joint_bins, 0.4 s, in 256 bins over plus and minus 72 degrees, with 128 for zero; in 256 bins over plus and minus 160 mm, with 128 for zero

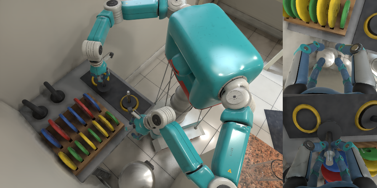R joints 80 38 -63 87 84 -96 -8, 504 -126 901, 0 0 -100, 30 95 0, 13, tips 0 -13 122, 12 0 123, 0 13 123, -15 0 122. L joints 57 64 -51 135 -124 78 -11, 435 192 905, 50 -22 -84, -9 -97 21, 35, tips 0 24 123, 24 0 123, 0 -24 123, -24 0 123. Torso joints 378. Base. Camera 484 417 1670, -17 -44 -88, -95 32 2

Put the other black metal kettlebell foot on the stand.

132 118 126 117 127 129 120 0 128 128 128 128 128 128 128 128 128 128 128 128 129 126 127 128 127 130 130 72 128 128 128 128 128 128 128 128 128 128 128 128 128 128 131 121
